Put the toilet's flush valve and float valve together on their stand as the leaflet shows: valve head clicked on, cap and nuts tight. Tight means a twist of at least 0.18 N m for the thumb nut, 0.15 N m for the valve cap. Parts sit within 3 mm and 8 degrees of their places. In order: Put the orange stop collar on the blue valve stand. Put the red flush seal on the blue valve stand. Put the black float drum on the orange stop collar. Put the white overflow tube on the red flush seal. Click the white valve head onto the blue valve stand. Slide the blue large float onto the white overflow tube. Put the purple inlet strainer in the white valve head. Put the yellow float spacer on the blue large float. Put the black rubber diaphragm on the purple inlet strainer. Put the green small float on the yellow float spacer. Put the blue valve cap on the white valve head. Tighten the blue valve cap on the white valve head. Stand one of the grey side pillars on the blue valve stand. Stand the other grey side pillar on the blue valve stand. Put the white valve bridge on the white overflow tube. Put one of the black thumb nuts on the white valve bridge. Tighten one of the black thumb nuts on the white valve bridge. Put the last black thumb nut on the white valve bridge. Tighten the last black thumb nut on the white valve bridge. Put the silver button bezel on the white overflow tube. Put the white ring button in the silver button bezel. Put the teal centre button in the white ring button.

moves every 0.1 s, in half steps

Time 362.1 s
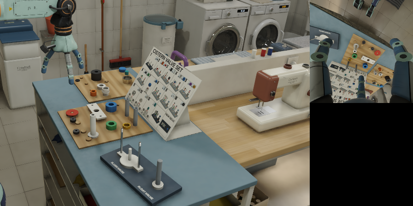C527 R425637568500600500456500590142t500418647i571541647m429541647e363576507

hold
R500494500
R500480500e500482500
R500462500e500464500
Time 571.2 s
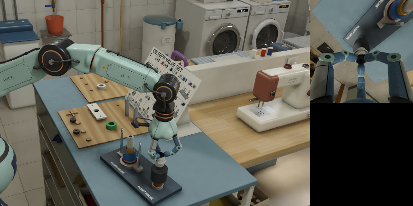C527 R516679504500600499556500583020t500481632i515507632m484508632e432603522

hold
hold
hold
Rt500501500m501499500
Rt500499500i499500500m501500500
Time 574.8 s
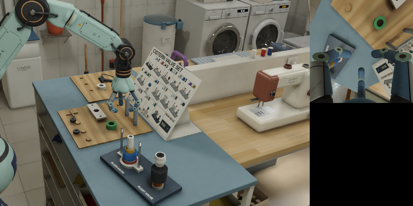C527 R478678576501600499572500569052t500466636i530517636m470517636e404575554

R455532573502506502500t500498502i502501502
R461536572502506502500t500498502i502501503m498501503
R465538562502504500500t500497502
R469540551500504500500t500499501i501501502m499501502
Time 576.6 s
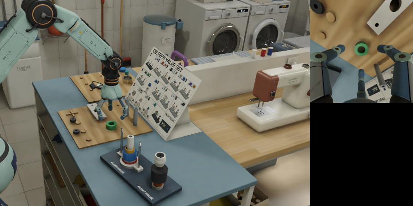C527 R465698599500600500576500565087t500447647i545526646m456526647e406581565

Rt500480499i521512498m479512498
Rt500487498i510506498
Rt500494498
Rm498501500
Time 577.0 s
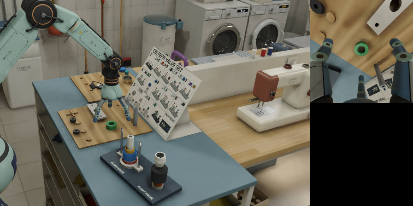C527 R465698599500600500576500565142t500418647i571541647m430540646e406581565

Rt500506500i495497500m505497500
R500502500t500515500i490494500m511494500
R500504500t500513500i491495500
R500506500t500509499i491495499m509495499
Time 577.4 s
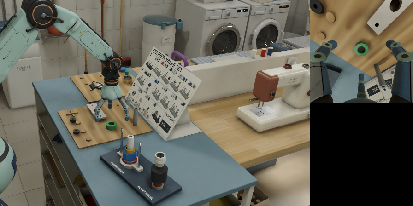C527 R465699599500600500576500565125t500431647i562536647m439535647e406581565

R500508500t500505500i491495500m510494500
R500512500t500504500i491495500m511494500
R500516500t500505500i490494500m511494500
R500518498t500506500i490495500m511494500
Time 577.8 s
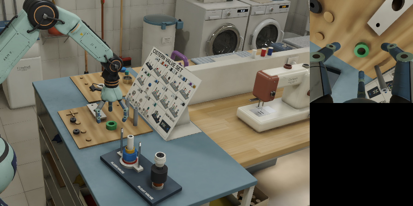C527 R465701599500600500576500565106t500436647i553530647m449529647e408582566

R500518498t500508500i490495500m511494500
R500520500t500508500i490494500m510494500
R500522500t500509500i490494500m510494500
R500522500t500509500i491494500m504497500
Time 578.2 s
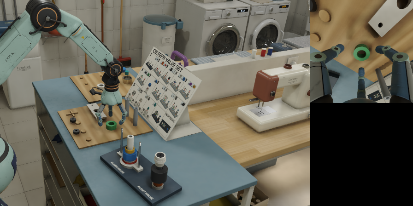C527 R465706599500600500576500565078t500447647i539523647m463521647e409584567

R500520500t500508500i496497500m504497500
R500518500t500511500i496498500m502499500
R498516500t500502500i496498499m504498500
R498512500t500506499i489494498m510495498
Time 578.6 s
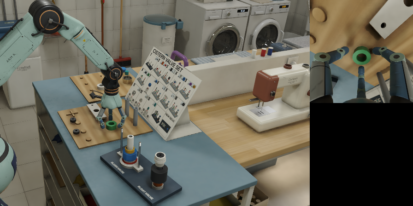C527 R465710599500600500576500565063t500458647i533519647m467519647e411586568

R500510500t500502500i498499500m502499500
Rt500508498i494496498m506496498
R502502500t500503500i505503501m495503501
Rt500504501i497498501m503498501
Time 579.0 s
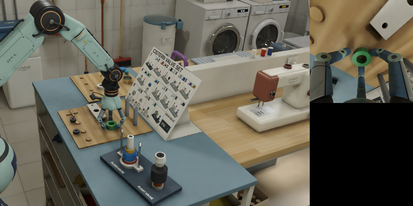C527 R465711599500600500576500565051t500463646i528516646m472516645e412587568

R500502500t500503501
Rt500504500
Rt500505500i495497500m505497500
Rt500505500i499500500m501500500
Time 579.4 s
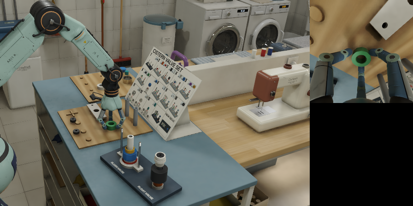C527 R465711599500600500576500565047t500466647i526515647m474515647e412587568

Rt500505500
Rt500504498i493496497m507496497
Rt500508497i486491494m514491494
Rt500511495i481489491m519488491
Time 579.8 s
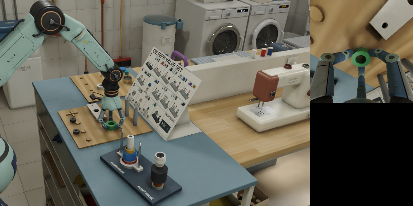C527 R465711599500600500576500565042t500469646i524514646m475514646e412587568

Rt500512496i483491493m518490493
Rm517491493
hold
hold
R500492502
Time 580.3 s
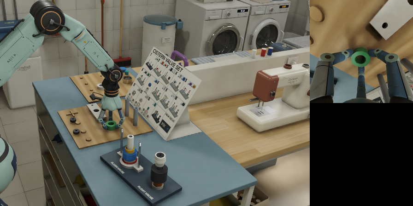C527 R465711599500600500576500565041t500469646i524513646m476514646e412587568

R500480502
R500466500
R501454496
R504444491
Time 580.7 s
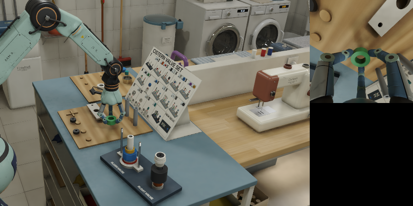C527 R465703599501600500576500565041t500469646i524513646m476514646e409583567

R509438484
R515432466
R518434451
R522434441
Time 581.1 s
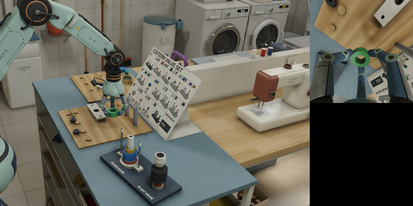C527 R468688590501600500576499565041t500469646i524513646m476514646e404577560

R525432438
R526434440
R530438441
R534450431
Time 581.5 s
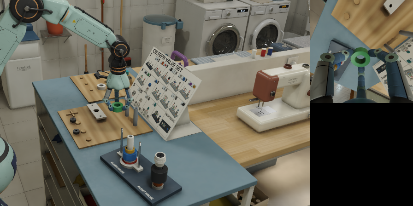C527 R474674576500600500576499565041t500469646i523513646m476514646e400572553

R534464423
R534476419
R535486417
R535492417
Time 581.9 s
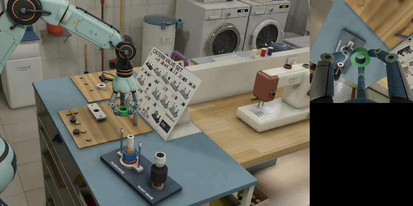C527 R481669558500600500576500565041t500469646i523513646m476514646e402572546

R535492417
R532492421
R526496430
R520504443
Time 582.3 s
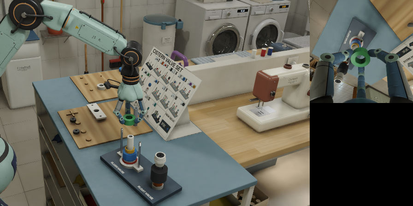C527 R487668542500600500576500565040t500469646i523513646m476514646e406574541

R515514456
R510522471
R505524483t500513496i484493494m517490493
R502518492
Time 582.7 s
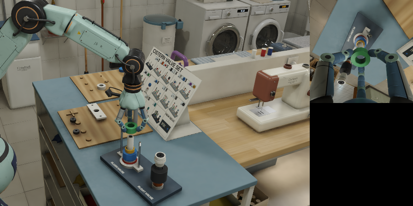C527 R489672536500600500576500565040t500469646i523513646m476514646e409576538

R500512498
hold
R500502500
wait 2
R500502500
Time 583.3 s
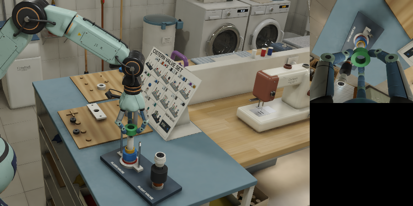C527 R489674536500600500576500565040t500470646i523514646m476514646e409577538

R500506500
R500508498
R502508500
R502508500
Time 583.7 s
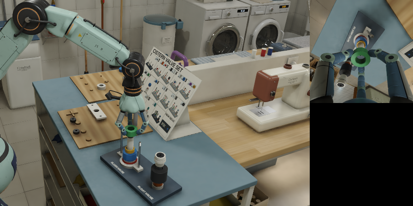C527 R489675535500600500576500565040t500470646i523514646m476514646e410577538

R500510500
R498510500
R498510500
R500510500
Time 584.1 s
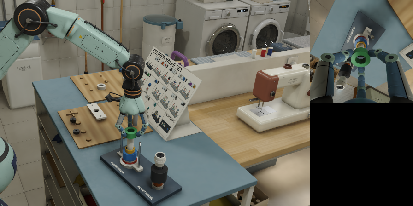C527 R489678535500600500576500565040t500470646i523514646m476514646e411578538

R502510500
R502510500
R500508500
R498508500
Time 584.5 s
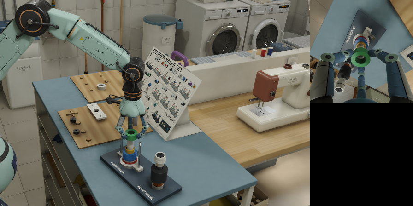C527 R489680535500600500576500565040t500470646i523514646m476514646e411578538

R498510500
R500510498
R500508498
R500506500
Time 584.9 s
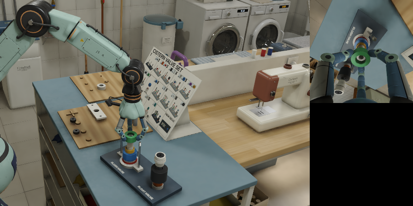C527 R489681535500600500576500565040t500470646i523514646m476514646e412579538

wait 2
R500500500
hold
R500502500
R500504502
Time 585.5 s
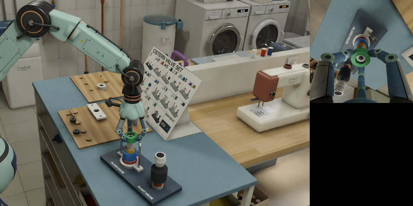C527 R489682535500600500576500565040t500470646i523514646m476514646e412579538

R500510502
R500514500
R500518500
R502520500
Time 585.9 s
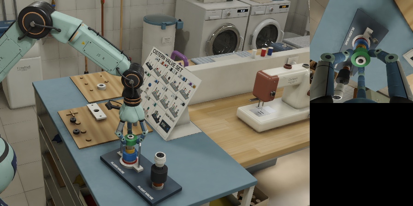C527 R489685536500600500576500565040t500470646i523514646m476514646e413580538

R502522500
R500524500
R498520500
R500516500
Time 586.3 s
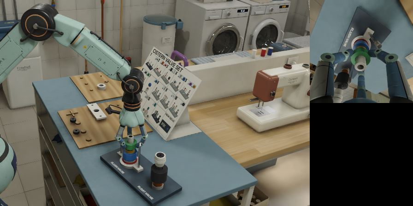C527 R489690536500600500576500565040t500470646i523514646m476514646e415582538

R500512500
R500508500
R500504500t500506498i492496497m509495496
Rt500499500i499500500m500500501
Rt500498500i502501500m498501500
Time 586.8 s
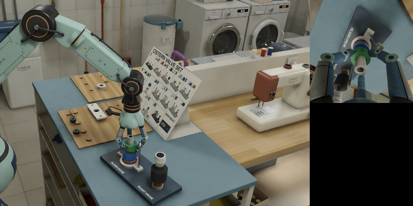C527 R489691536500600500576500565042t500469646i524514646m475514647e416582538

Rt500496500i503502500m497502500
Rt500495500i507504500m494503499
Rt500495500m495503500
Rt500499500
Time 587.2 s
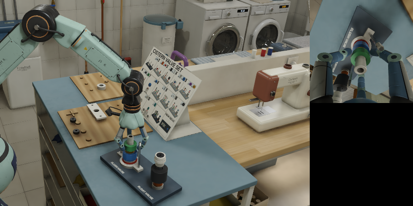C527 R489692536500600500576500565054t500464646i529517647m470517646e416582538

Rm499501500
hold
hold
R500494500
R502486500
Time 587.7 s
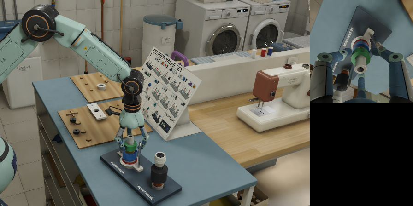C527 R489691536500600500576500565056t500464646i531518647m469518646e416582538

R500472500
R500460500
R500448500
R500442502
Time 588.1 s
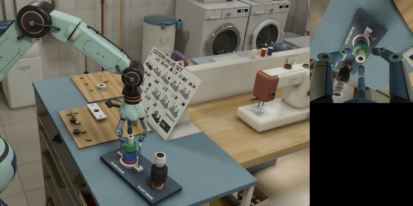C527 R489681536501600500576500565056t500464646i531518647m469518646e413579538

R500446502
R498458500
R498468498
R498476498
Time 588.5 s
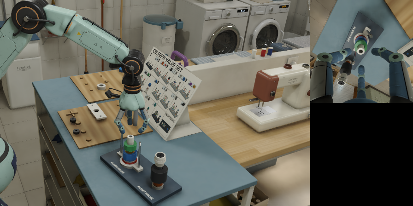C527 R489673536501600500576500565056t500464646i531518647m469518646e409576538

R500486500
R502492500
hold
R500500500
hold
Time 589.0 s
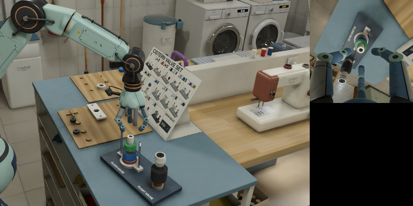C527 R489671536500600500576500565056t500464646i531518647m469518646e408576538

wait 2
B500501500
B500503500
B500504500
B500506500
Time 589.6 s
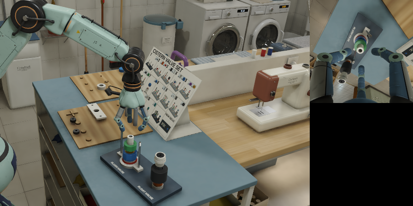C527 R489671536500600500576500565056t500464646i531518647m469518646e408576539

B500507500
B499509500
B499511500
B499513500
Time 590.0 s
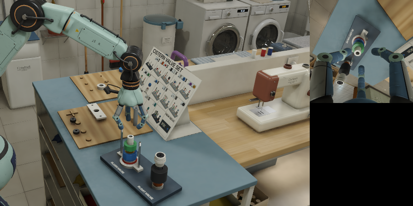C527 R487671540500600500576500565056t500464646i531518647m469518646e406576542

B500514499
B500515499
B499517500
B499519500
